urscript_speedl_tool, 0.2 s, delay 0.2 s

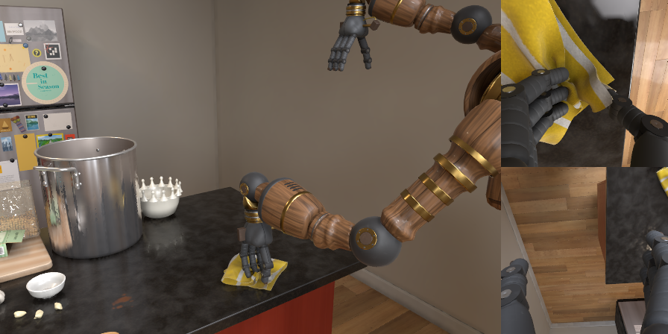R 323 54 1328, 0 100 0, -83 0 -56, 126, tips 0 -75 145, 23 74 147, 0 74 147, -23 74 147. L 23 570 947, 6 99 -13, 41 -14 -90, 36, tips 0 28 145, 23 -26 147, 0 -26 146, -23 -26 146. Camera 1514, 0 28 96, 100 0 0

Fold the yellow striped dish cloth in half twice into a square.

speedl(in_tool([0.000, 0.000, 0.000, 0.00, 0.00, 0.00]), a=5) # right
rq_move(0) # right
set_thumb([0.000, 0.000, 0.000]) # right
set_index([0.000, 0.000, 0.000]) # right
set_middle([0.000, 0.000, 0.000]) # right
set_ring([0.000, 0.000, 0.000]) # right
speedl(in_tool([0.000, 0.013, -0.036, 0.11, 0.00, 0.00]), a=5) # left
rq_move(161) # left
set_thumb([0.000, 0.006, 0.000]) # left
set_index([0.000, -0.006, 0.000]) # left
set_middle([0.000, -0.008, 0.000]) # left
set_ring([0.000, -0.006, 0.000]) # left
